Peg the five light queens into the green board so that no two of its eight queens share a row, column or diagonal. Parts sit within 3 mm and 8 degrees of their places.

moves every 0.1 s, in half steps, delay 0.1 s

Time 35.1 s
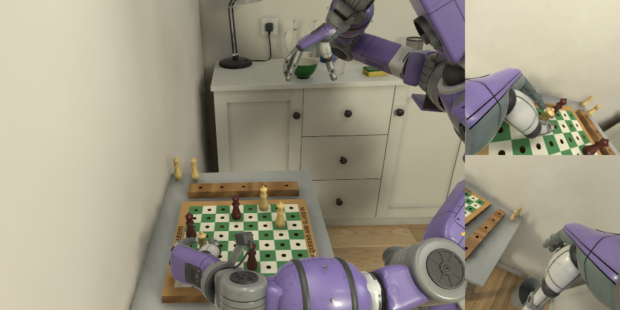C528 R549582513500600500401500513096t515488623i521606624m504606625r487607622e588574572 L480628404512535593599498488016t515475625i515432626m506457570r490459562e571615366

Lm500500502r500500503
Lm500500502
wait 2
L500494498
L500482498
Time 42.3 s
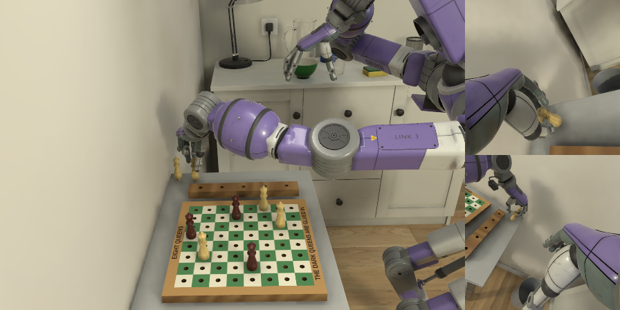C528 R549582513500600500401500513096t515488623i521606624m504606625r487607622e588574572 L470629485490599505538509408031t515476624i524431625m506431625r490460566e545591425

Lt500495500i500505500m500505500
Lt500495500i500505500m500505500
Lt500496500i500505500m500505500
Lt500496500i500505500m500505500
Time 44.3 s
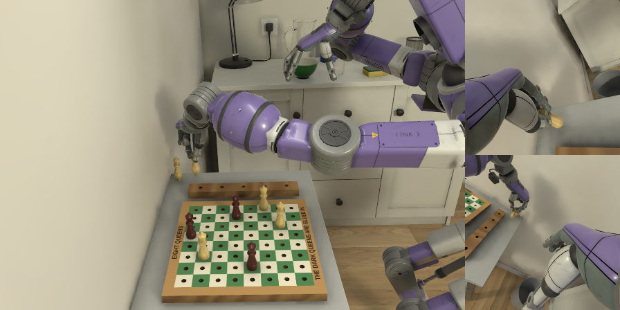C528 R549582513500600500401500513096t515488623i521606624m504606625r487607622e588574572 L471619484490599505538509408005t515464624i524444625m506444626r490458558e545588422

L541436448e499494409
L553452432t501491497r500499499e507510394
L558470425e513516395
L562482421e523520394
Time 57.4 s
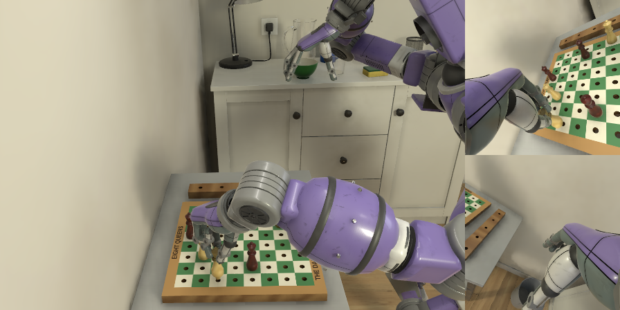C528 R549582513500600500401500513096t515488623i521606624m504606625r487607622e588574572 L488621388488599503560509421005t515464625i524445626m506444625r490457556e575597354

hold
L502500502505500505500
L504500501510500511500
L504504499509500509500
L502508500507500505500e515500490
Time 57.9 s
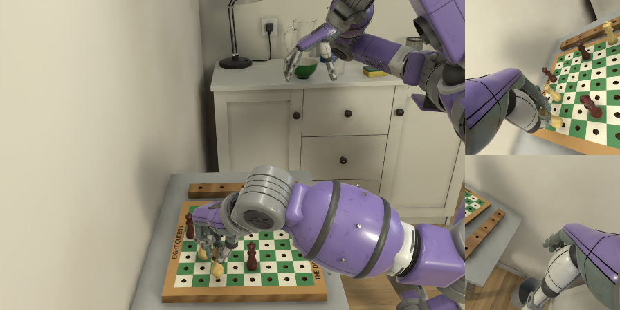C528 R549582513500600500401500513096t515488623i521606624m504606625r487607622e588574572 L489622389484599506560514421005t515464625i524445626m506444625r490457556e578598353

hold
hold
hold
L497500505493500493500
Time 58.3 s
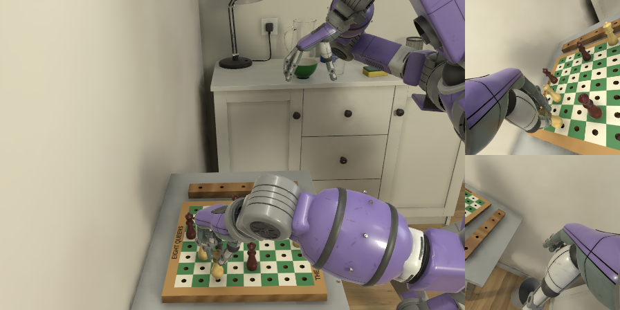C528 R549582513500600500401500513096t515488623i521606624m504606625r487607622e588574572 L489623389482598509560518422005t515464625i524445626m506444625r490457556e579598352

L493500509486500486500
L493502507488500490500
hold
L500506498
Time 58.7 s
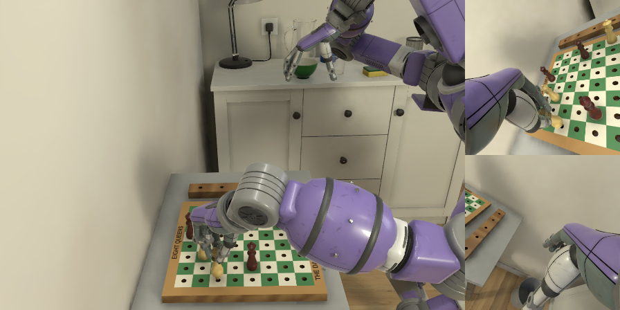C528 R549582513500600500401500513096t515488623i521606624m504606625r487607622e588574572 L488623390488599502560509421005t515464625i524445626m506444625r490457556e575597355

L500510500
hold
L500502500
hold
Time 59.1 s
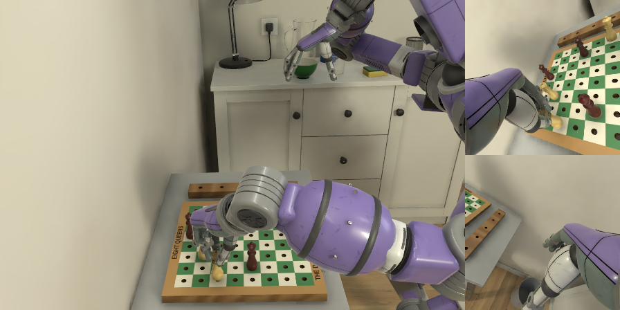C528 R549582513500600500401500513096t515488623i521606624m504606625r487607622e588574572 L488624390488599502560509421005t515464625i524445626m506444625r490457556e575597355

hold
L500506500
L500512500
L500512500
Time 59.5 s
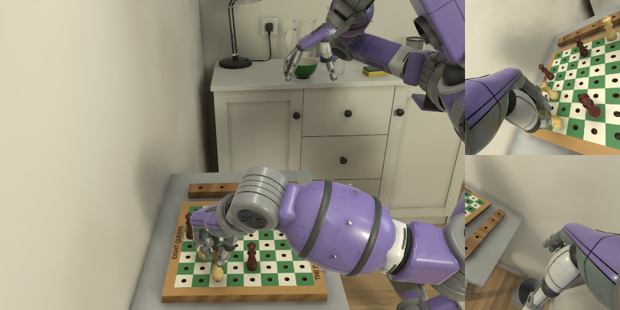C528 R549582513500600500401500513096t515488623i521606624m504606625r487607622e588574572 L488625390488599502560509421005t515464625i524445626m506444625r490457556e575597355

L500508500
L500504500
L500502500t499493498m500506497
hold
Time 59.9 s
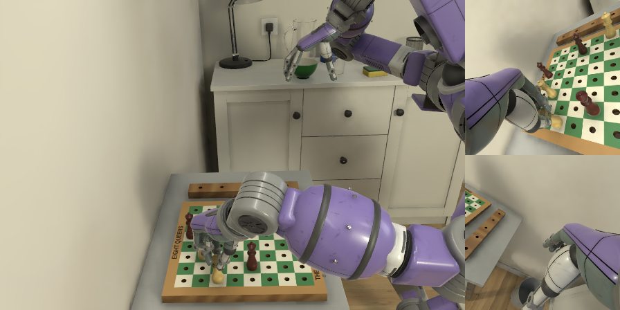C528 R549582513500600500401500513096t515488623i521606624m504606625r487607622e588574572 L488626390488599502560509421005t515464625i524445626m506444625r490457556e576598355

hold
Lt499494498m500505497
Lt499497499i499502499m500503498
Lt500499500i500501500m500501500
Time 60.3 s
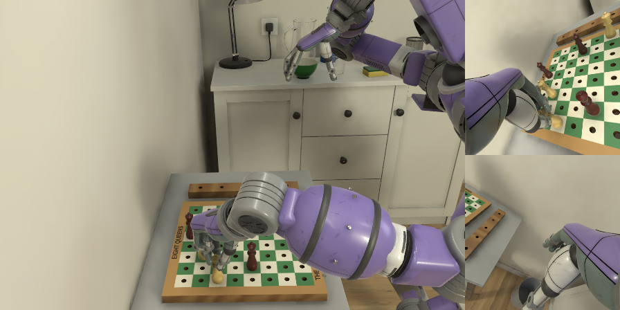C528 R549582513500600500401500513096t515488623i521606624m504606625r487607622e588574572 L488626390488599502560509421005t515465625i524445625m507444625r490457556e576598354

Lt501500500i500499500m500499500
Lt500501500i500498500m500499500
Lt500502500i500498500m500498500
Lt500502500i500497500m500497500
Lt500505500i500493500m500494500r500501501
Lt500509500i500489500m500489500r500501505
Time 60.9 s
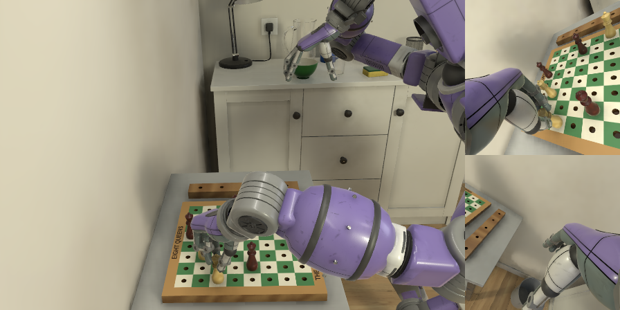C528 R549582513500600500401500513096t515488623i521606624m504606625r487607622e588574572 L488627390488599502560509421011t514468625i524441626m507441625r490457556e576598354

Li500490500m500490500r500501505
Lr500501505
Lr500501505
Lr500501504
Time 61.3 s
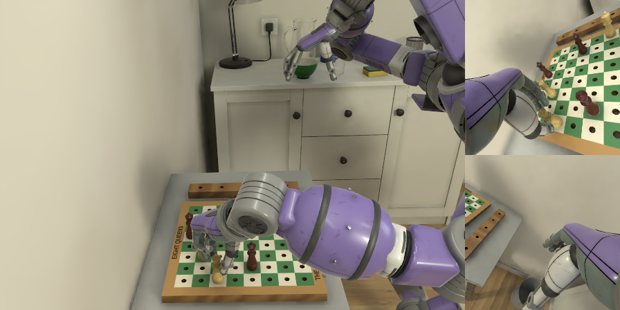C528 R549582513500600500401500513096t515488623i521606624m504606625r487607622e588574572 L488627390488599502560509421030t514476625i524430626m507430625r490459562e576598354

Lr500501503
hold
L500498500
L500484500
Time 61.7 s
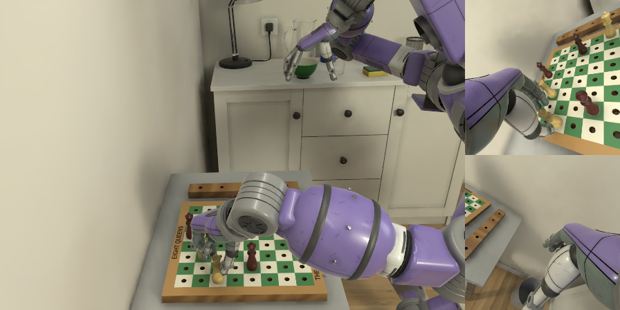C528 R549582513500600500401500513096t515488623i521606624m504606625r487607622e588574572 L488627390488599502560509421031t514476625i524430626m507430625r490460566e576598355

L500466500
L502444500
L506426501
L522416501
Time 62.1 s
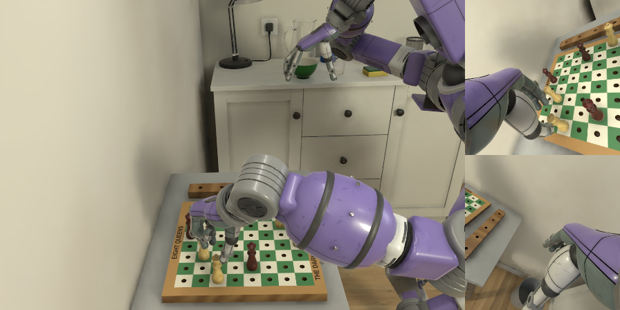C528 R549582513500600500401500513096t515488623i521606624m504606625r487607622e588574572 L488615390488599502560509421031t514476625i524430626m507430625r490460566e574594355

L540420498
L554432496
L556446498e533476473
L544462498
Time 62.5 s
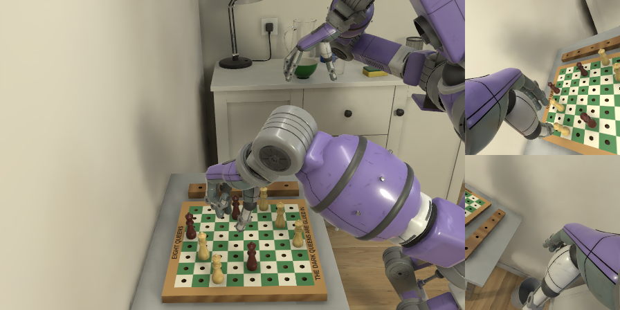C528 R549582513500600500401500513096t515488623i521606624m504606625r487607622e588574572 L499600390488599502560509421031t514476625i524430626m507430625r490460566e579589351

L530476498
L514490500
hold
hold
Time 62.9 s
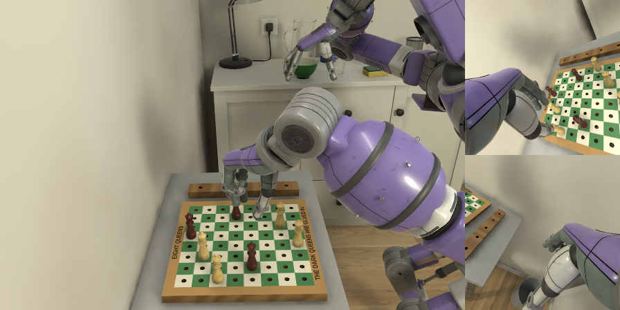C528 R549582513500600500401500513096t515488623i521606624m504606625r487607622e588574572 L503597389488599502560509421031t514476625i524430626m507430625r490460566e581588349

hold
L500500500
hold
hold
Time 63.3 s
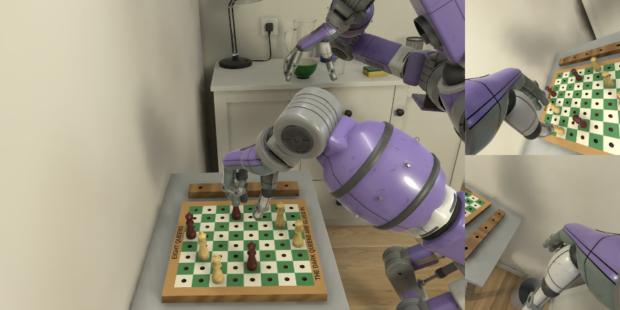C528 R549582513500600500401500513096t515488623i521606624m504606625r487607622e588574572 L503597389488599502560509421031t514476625i524430626m507430625r490460566e581588349

hold
hold
hold
hold
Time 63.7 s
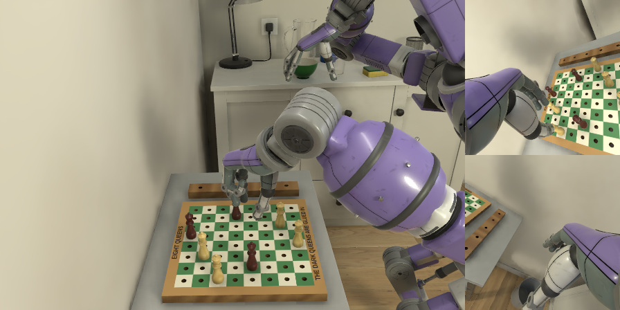C528 R549582513500600500401500513096t515488623i521606624m504606625r487607622e588574572 L503597389488599502560509421031t514476625i524430626m507430625r490460566e581588349

done
